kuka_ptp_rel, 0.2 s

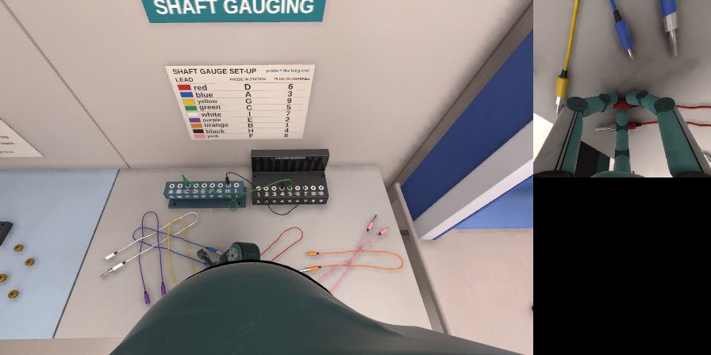R joints -1 -14 104 40 -94 86, 285 77 875, 0 1 -100, 11 -99 -1, 18, tips 0 -17 152, 14 8 152, -16 9 152. Torso joints 845. Base. Camera 99 -14 1728, 55 -11 -83, -20 -98 0

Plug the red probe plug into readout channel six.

PTP_REL {A1 -0.02, A2 -0.04, A3 0.05, A4 0.00, A5 0.02, A6 0.01}
GRIP(0.0)
SET_thumb({thumb_x 0.0, thumb_y 17.2, thumb_z -9.6})
SET_index({index_x -17.1, index_y -9.7, index_z -12.6})
SET_middle({middle_x 20.3, middle_y -11.4, middle_z -13.2})
